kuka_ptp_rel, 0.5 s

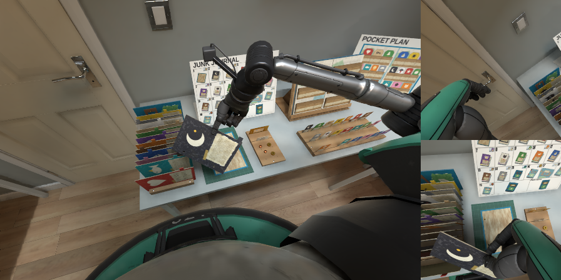R joints 61 60 -63 131 73 -86 109, 351 -102 219, -30 54 -78, 70 -43 -57, 0, tips 15 40 124, 17 52 125, 6 46 63, -10 43 56, -22 42 51. L joints 104 70 -57 116 86 -102 43, 406 274 507, 0 0 -100, -100 0 0, 96, tips 15 12 123, 21 -106 124, 4 -106 125, -13 -107 122, -28 -104 102. Torso joints 358. Base. Head -14 54. Camera 83 -18 578, 54 -14 -83, -25 -97 1

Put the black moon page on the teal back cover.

R: PTP_REL {A1 -8.43, A2 9.95, A3 2.67, A4 -8.72, A5 13.30, A6 11.31, A7 -4.50}
